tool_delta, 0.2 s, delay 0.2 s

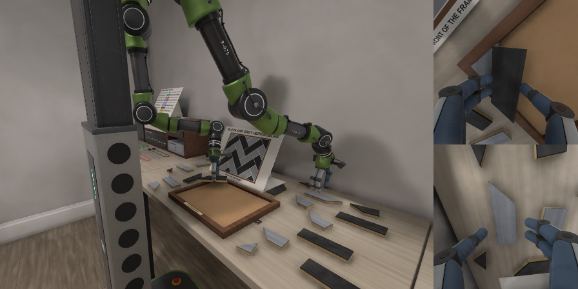R 452 370 831, -1 100 0, -80 -1 -60, 60, tips 0 -39 145, 12 39 146, -12 39 146. L -14 376 966, 0 100 3, -8 3 -100, 43, tips 0 31 145, 12 -29 147, -12 -29 147. Base. Camera 1235, 0 21 98, 100 1 0

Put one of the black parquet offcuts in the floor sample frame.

R500500500500500500499t500500500i500500500m500500500 L505505504500501502485t500491498i500507499m500507498 B500500500
